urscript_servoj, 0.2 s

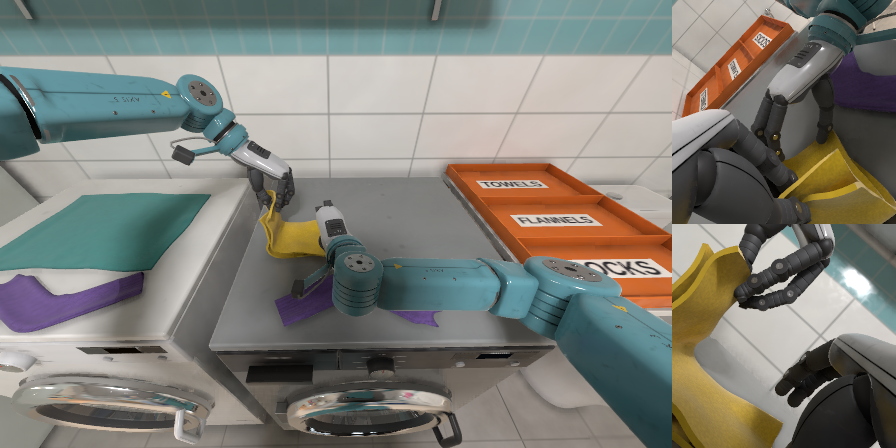R joints 82 18 -86 112 -8 -83 83, 596 25 44, 63 12 -77, 75 15 64, 57, tips 15 10 124, 21 83 125, 4 83 126. L joints 130 26 -126 65 -23 64 109, 610 128 108, 0 -1 -100, -1 100 -1, 0, tips 15 -34 125, 22 -49 125, 3 -51 127. Torso joints 180. Base. Head 0 40. Camera 210 0 391, 76 0 -65, 0 -100 0
servoj([1.4238, 0.3196, -1.5053, 1.9586, -0.1319, -1.4405, 1.4510]) # right
rq_move(103) # right
set_thumb([0.015, 0.010, 0.124]) # right
set_index([0.021, 0.083, 0.125]) # right
set_middle([0.004, 0.083, 0.126]) # right
servoj([2.2751, 0.4458, -2.1944, 1.1392, -0.3970, 1.1132, 1.8970]) # left
rq_move(254) # left
set_thumb([0.015, -0.034, 0.125]) # left
set_index([0.022, -0.049, 0.125]) # left
set_middle([0.003, -0.051, 0.127]) # left
set_torso([0.180])
set_base([0.000, 0.000, 0.0000])
set_head([-0.0002, 0.7014])

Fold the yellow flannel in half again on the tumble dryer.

servoj([1.4384, 0.3355, -1.4829, 1.9938, -0.1073, -1.4582, 1.4306]) # right
rq_move(96) # right
set_thumb([0.015, 0.008, 0.124]) # right
servoj([2.2845, 0.4008, -2.2087, 1.1124, -0.4087, 1.1315, 1.9276]) # left
rq_move(255) # left
set_thumb([0.019, -0.072, 0.107]) # left
set_index([0.018, -0.026, 0.113]) # left
set_middle([0.005, -0.037, 0.119]) # left
set_head([0.0019, 0.7006])
